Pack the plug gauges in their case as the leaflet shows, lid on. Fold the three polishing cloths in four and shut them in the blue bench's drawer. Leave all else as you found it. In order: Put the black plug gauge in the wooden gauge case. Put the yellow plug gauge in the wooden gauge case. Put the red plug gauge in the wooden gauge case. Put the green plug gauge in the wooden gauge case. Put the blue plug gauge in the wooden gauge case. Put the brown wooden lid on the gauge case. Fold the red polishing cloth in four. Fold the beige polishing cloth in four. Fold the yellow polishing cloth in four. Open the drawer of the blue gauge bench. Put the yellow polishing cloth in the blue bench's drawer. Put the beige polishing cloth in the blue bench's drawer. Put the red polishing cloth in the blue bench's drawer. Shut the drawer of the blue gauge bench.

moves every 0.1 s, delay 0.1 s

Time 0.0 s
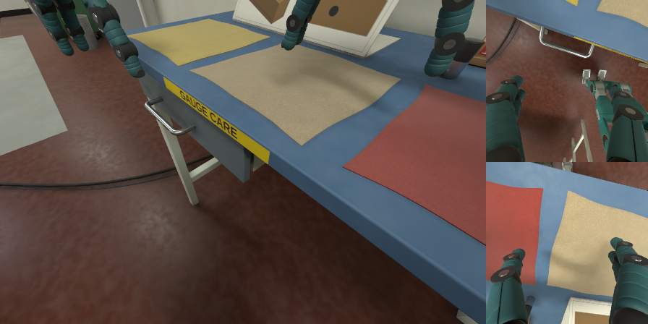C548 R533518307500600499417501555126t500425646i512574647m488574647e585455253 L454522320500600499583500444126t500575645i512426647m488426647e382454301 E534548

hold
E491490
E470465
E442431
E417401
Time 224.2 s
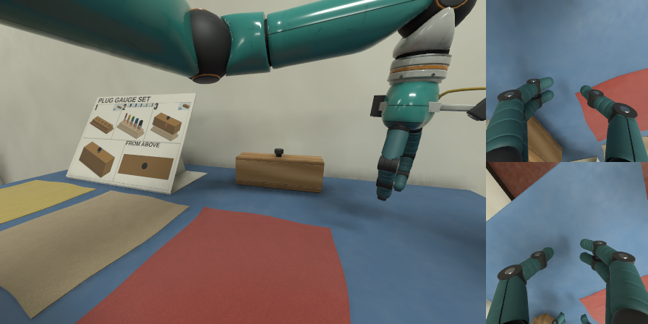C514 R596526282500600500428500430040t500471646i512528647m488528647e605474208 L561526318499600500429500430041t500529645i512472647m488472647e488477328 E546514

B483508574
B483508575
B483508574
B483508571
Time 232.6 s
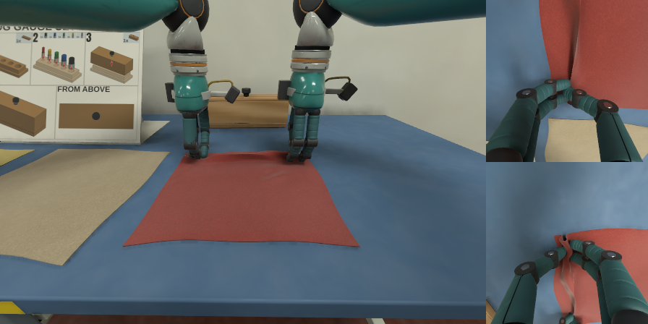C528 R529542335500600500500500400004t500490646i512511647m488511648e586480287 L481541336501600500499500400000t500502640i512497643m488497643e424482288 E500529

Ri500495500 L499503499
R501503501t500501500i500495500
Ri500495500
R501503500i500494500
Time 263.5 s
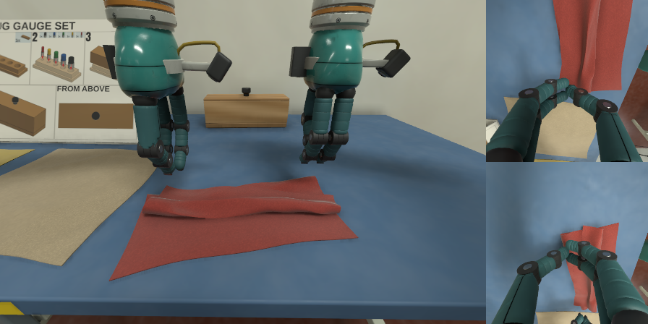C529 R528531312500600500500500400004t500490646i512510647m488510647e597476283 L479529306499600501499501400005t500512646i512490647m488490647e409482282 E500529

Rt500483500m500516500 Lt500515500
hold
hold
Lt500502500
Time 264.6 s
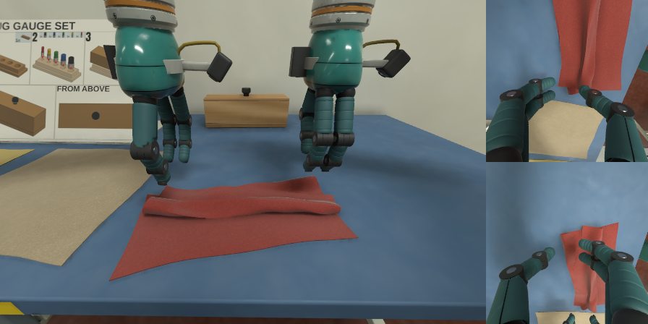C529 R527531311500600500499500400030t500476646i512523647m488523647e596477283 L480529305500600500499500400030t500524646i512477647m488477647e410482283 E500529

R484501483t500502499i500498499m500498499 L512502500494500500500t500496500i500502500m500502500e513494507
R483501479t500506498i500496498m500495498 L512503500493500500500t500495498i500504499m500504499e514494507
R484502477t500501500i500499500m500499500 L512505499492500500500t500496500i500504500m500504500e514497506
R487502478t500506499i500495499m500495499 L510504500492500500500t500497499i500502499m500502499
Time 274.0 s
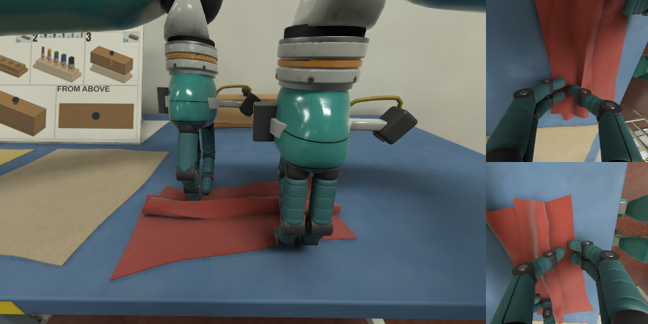C529 R516542288500600500500500400005t500488645i512510647m488511647e591485284 L488539304500598479500479402005t500512646i512490646m488490646e420487285 E500529

R501502500m500502500 L500502506i500497501
L500502507
R500503500 L500502507i500497502
L500502508
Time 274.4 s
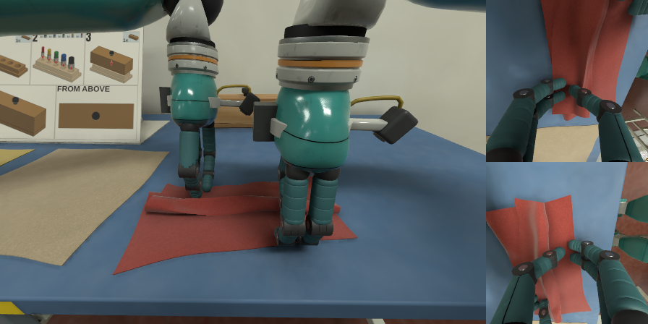C529 R516542288500600500500500400005t500488645i512510647m488511646e591485284 L488540307500598479500479402004t500512646i512491646m488490646e421487286 E500529

L500502508
Rm500501501 L500502508i500495503m500498501
Ri500503501 L500502507
L500502507i500494503
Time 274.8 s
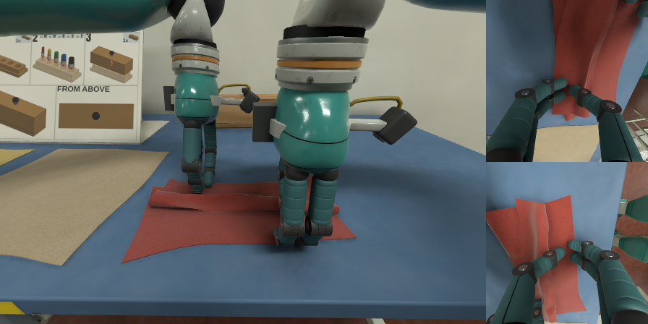C529 R516542288500600500500500400005t500488645i512510647m488511647e591485284 L488540310500598479500479402003t500512646i512492646m488490646e423486286 E500529

Rm500501501 L499503508i500493503
L499502512i500492502
L499502515m500497501
L499502516i500491503
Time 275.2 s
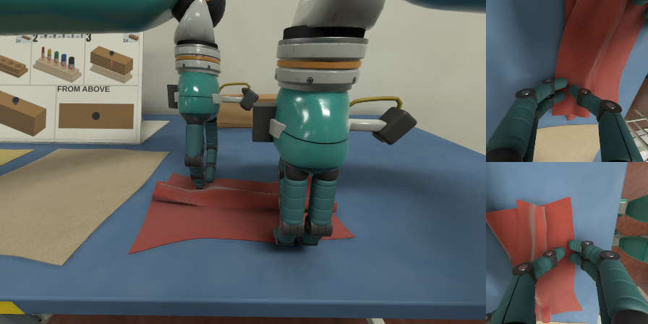C529 R516542288500600500500500400005t500488645i512510646m488510646e591485284 L488540315500598479500479402005t500512646i512491646m488490647e425486287 E500529

L499501516m500499500
L498501516i500493502
L498502516
L499502516m500501500
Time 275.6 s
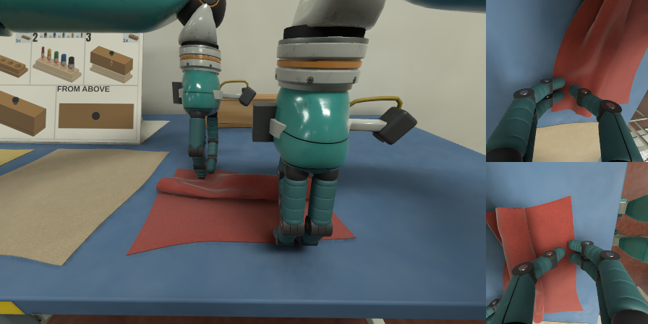C529 R516542288500600500500500400005t500488645i512510646m488510647e591485284 L487540321500598479500479402006t500512646i512489647m488489647e428484288 E500529

L500502516
L499502516
Rm500502501 L499502516i500495502
L499501516
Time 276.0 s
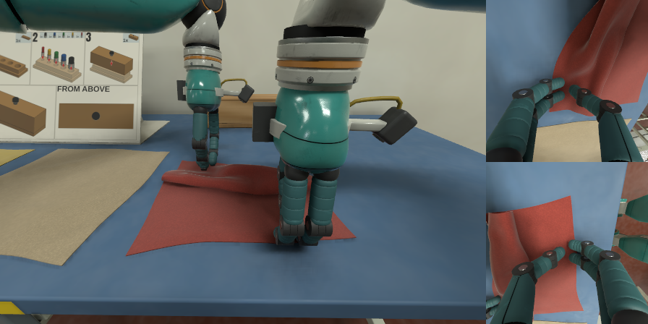C529 R516542288500600500500500400005t500488645i512510646m488510647e591485284 L487540328500598479500479402006t500512646i512488647m488489647e433483289 E500529

L499501516
Rm500503501 L499502516i500496502
L499502516
L499502516i500497502
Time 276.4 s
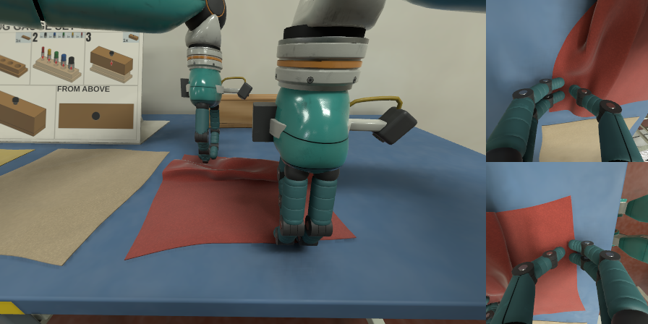C529 R516542288500600500500500400005t500488645i512511646m488510647e591485284 L487540335500598479500479402006t500512646i512488647m488489647e438481290 E500529

L499501516
L499501516i500497501
L499501515
L500502510
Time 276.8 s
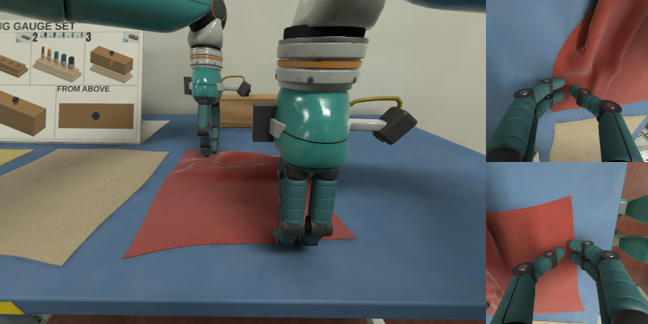C529 R516542288500600500500500400005t500488645i512511646m488510647e591485284 L486540341500598479500479402005t500512646i512489647m488489647e446479290 E500529

hold
L500501501
hold
R501501500 L500500500
R501497500 L500496500i500497501
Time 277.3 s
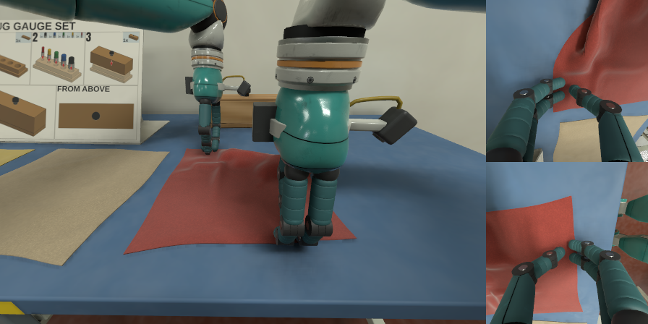C529 R516542288500600500500500400005t500488645i512511647m488511647e591485284 L486540342500598480500480402005t500512646i512489647m488489647e447479290 E500529

R500491501 L500491500
R500482505i500501500m500501500 L500485497i500500499
R500479510i500498499m500498499 L500483493i500502499
R501485517 L500486485500499500500i500503499
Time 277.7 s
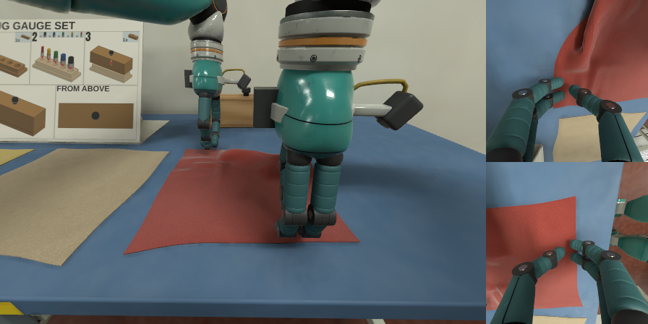C529 R516536290500600501500501400007t500488645i512513647m488513647e591481284 L486535341500598480500480402006t500512646i512487647m488489647e444477291 E500529

R503492522 L500491479502499500500
R506497525 L498496476505500500500
R508498527 L497499475507501500500
R511498529 L497500473507500500500e468504494
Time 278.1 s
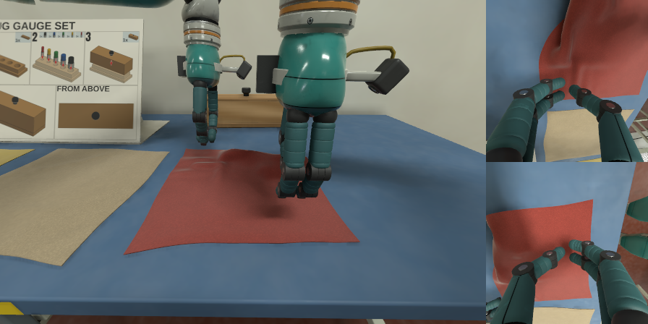C529 R518533300500600500500500400005t500488645i512511647m488511646e592479285 L486531333500599486500486401005t500512646i512489646m488489647e430479289 E500529

R513499530 L497500473507500499500e471502493
R515500530 L496501473507500499500
R515500528 L496501475506500500500
R512500522 L497501480504500500500
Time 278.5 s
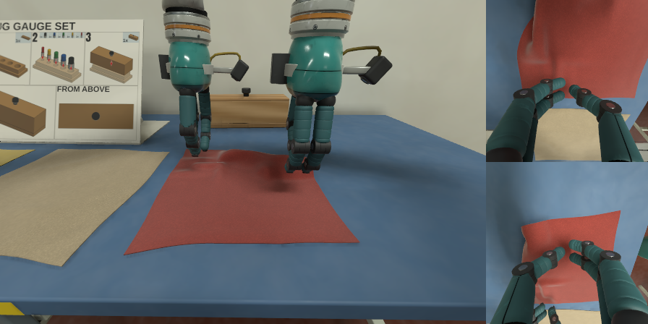C529 R524533312500600500500500400005t500488645i512511647m488511646e593478284 L484532321500600497501497400005t500512646i512489646m488489647e418481286 E500529

R509500516 L498500486503500500500
R505500509 L498500492
L499500498
hold
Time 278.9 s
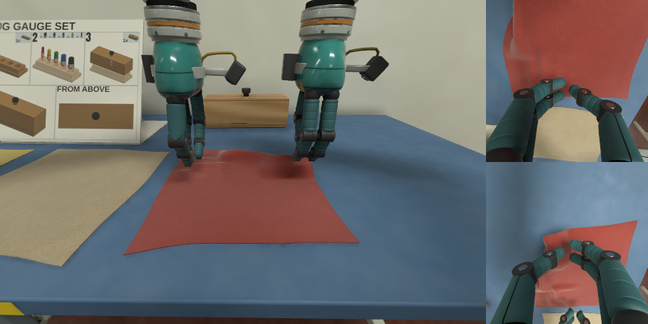C529 R527532318500600500500500400005t500488645i512511647m488511646e594477284 L483531316500600501501501400005t500512646i512489646m488489647e415481285 E500529

hold
Rt500495500i500504500m500504500 Lt500504500i500496500m500496500
Rt500487500i500513500m500513500 Lt500512500i500488500m500488500
Rt500481500i500519500m500519500 Lt500519500i500480500m500481500
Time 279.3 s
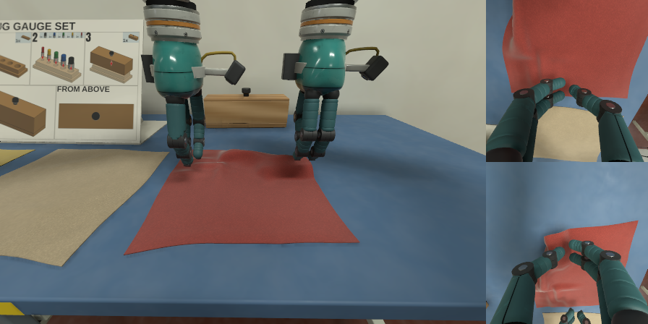C529 R527532318500600500500500400009t500486645i512512647m488512646e594477284 L483531316500600501501501400008t500513646i512488646m488488647e416481285 E500529

Lt500516500
Rm500510500
Li500496500m500495500
hold
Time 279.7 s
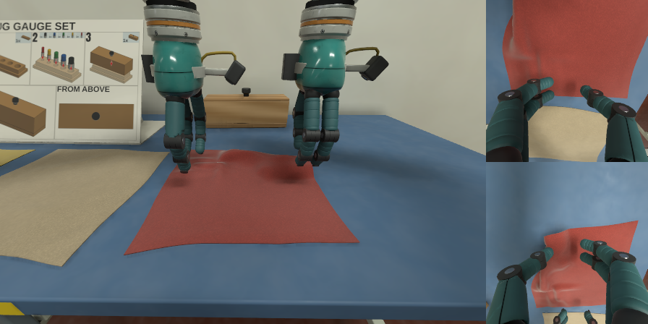C529 R527532318500600500500500400043t500469646i512529647m488529647e594477284 L483531316500600501501501400043t500531646i512470647m488471647e416481285 E500529

hold
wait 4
R500501494 L500501494
R501501486 L499501487
R501502479 L498502480
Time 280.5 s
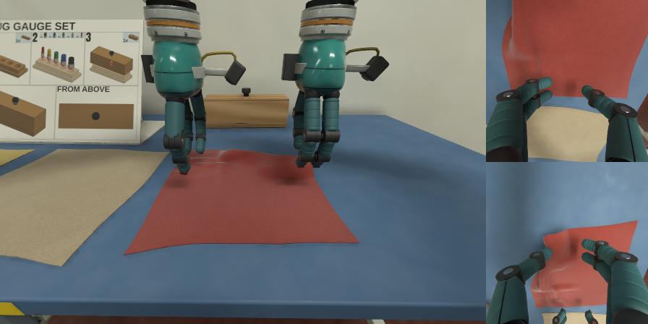C529 R527533316500600500500500400045t500469645i512530647m488530647e595477283 L483532314499600501500501400045t500531646i512470647m488469647e415482284 E500529

R501503474 L498503475
R501507470 L498506472
R501509470 L499508472
R500511473 L499511474
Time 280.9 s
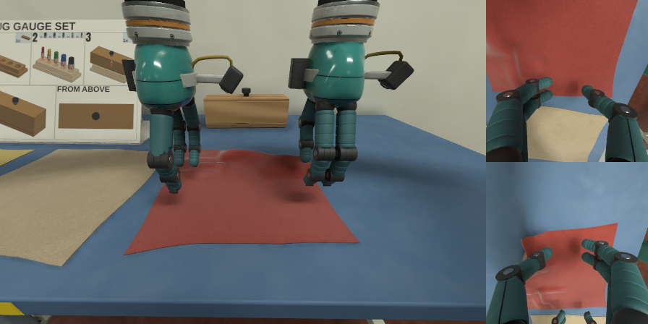C529 R527535305500600501500501400045t500469645i512530647m488530647e599480281 L482533304499600501501501400045t500531646i512470647m488469647e411485282 E500529

R500512477 L499512478500500499500
R500512483 L500512484
R500511489 L500510490
R500506495 L500506494
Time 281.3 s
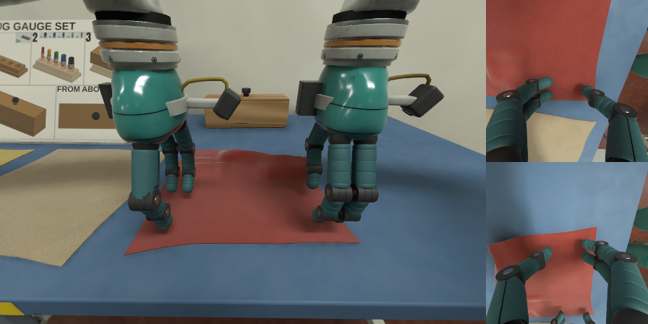C529 R527540296500600501499501400045t500469645i512530647m488530647e601483279 L482538295500600501501501400045t500531646i512470647m488469647e409488280 E500529

R500502499 L500502498
hold
hold
hold
R500502500 L500501500
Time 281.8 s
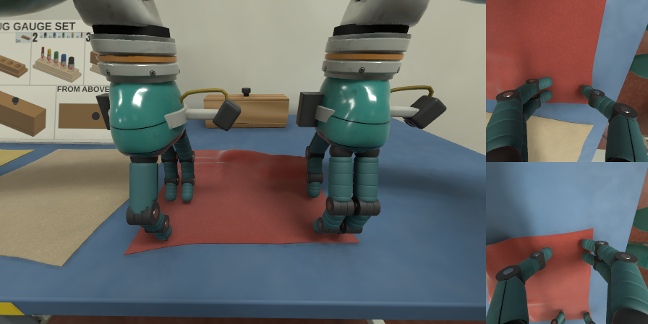C529 R527541295500600500500500400045t500469645i512530647m488530647e601483279 L482539294500600501501501400045t500531646i512470647m488469647e409489280 E500529

R500503500 L500503500
R500504500 L500504500
R500504500 L500504500
R500504500 L500505500
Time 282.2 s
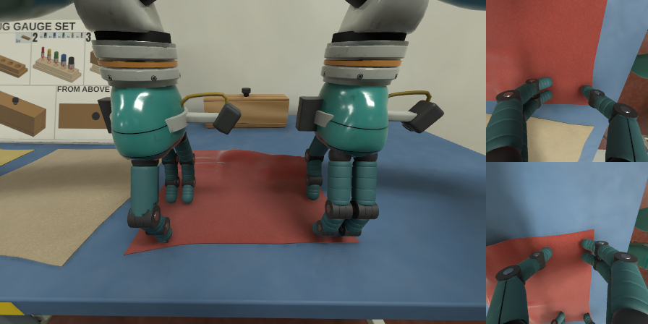C529 R527542295500600500500500400044t500469645i512530646m488530646e601484279 L482540294500600501501501400045t500531645i512470647m488469647e409489280 E500529

R500505500
hold
R500504500i500501501 L500504501
Rm500501501
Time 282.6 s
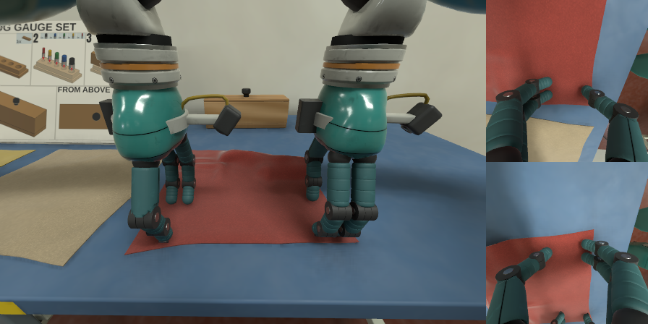C528 R527542295500600500500500400044t500468645i512530646m488530646e601484279 L482541294500600500501500400044t500531645i512470646m488469647e409489280 E500529

Ri500502501 Lt500501501
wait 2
Rt500505500i500496501m500496501 Lt500496500i500505500m500506500
L500503501
R500503501t500505500m500496500 Lt500495500
R500503501t500505500i500496500m500495500 L500503501t500496500i500505500m500506500
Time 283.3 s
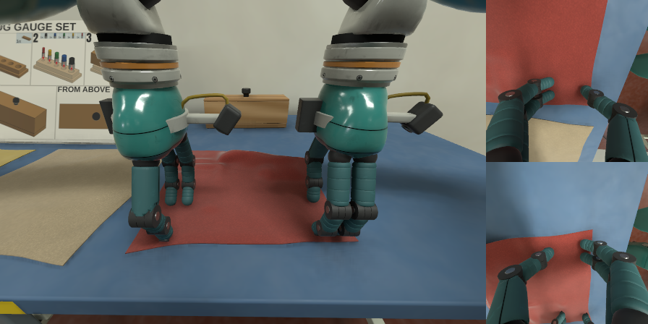C528 R527542295500600500500500400037t500473645i512527646m488527646e601484279 L482540294500600500501500400037t500529645i512474646m488474647e409489280 E500529

Rt500505500i500495500m500495500 Lt500496500i500505500m500506499
Rt500505500 Lt500496500
Rt500505500i500496500m500496500 Lt500496500i500505500m500505500
Rt500505500i500496500m500496500 Lt500496500i500505500m500504500
